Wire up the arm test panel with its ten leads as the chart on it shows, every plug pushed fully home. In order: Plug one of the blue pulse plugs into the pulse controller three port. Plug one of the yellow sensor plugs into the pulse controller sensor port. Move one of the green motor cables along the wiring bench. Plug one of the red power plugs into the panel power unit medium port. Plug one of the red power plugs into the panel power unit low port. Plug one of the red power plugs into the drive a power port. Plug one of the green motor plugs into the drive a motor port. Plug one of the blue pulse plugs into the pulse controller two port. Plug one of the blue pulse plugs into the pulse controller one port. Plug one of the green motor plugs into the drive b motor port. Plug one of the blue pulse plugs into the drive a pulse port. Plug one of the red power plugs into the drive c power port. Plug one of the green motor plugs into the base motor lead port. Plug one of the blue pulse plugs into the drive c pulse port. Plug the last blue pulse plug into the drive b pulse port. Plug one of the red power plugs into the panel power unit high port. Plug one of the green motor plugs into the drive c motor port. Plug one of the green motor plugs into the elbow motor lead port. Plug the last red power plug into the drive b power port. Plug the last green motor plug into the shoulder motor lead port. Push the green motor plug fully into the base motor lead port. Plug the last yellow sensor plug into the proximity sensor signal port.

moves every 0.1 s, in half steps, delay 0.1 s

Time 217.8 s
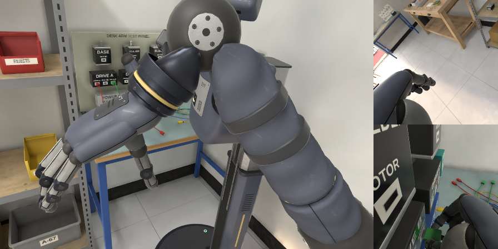C527 R443618613478582552590497543005t514533624i515562625m506545562r490543555l478542550e477627529 L480559314500600500597500522096t515512623i521394624m504394625r487393622l472396602e559568311

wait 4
Rt508538481
hold
hold
hold
R496502507500502500500e491494496
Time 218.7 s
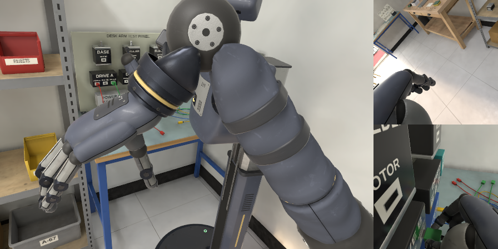C527 R443618613478582552590497543005t515533624i515562625m506545562r490543555l478542550e477627529 L480559314500600500597500522096t515512623i521394624m504394625r487393622l472396602e559568311

R493504512500506500500e482490494
R489504513502506499500e480488493
R488504516502504499500e480488495
R487504520
R487506522
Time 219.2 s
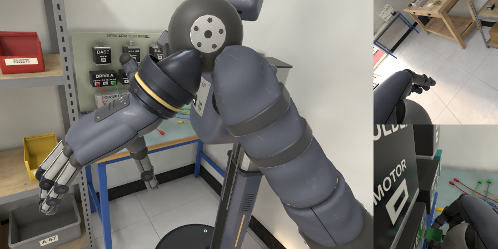C527 R442618613481582553592497539005t513534623i515563626m506545562r490543555l478542550e472624527 L481559314500600500597500522096t515512623i521394624m504394625r487393622l472396602e559568311

R487504522500500500500t507537481
R487504522500502500500
hold
hold
R491504513502498501500
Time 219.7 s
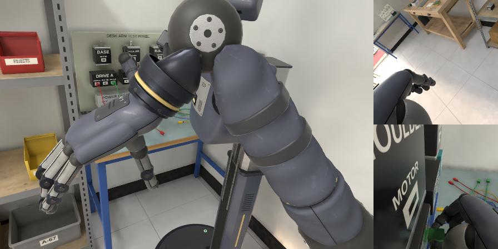C527 R442618615482583553593497537003t508536622i515564626m506545562r490543555l478542550e471623528 L481559314500600500597500522096t515512623i521394624m504394625r487393622l472396602e559568311

hold
hold
R495504503t509527488i507467485e498502492
R501504496t503510497i502488497e497506482
Rt499500500i500501500e498504486
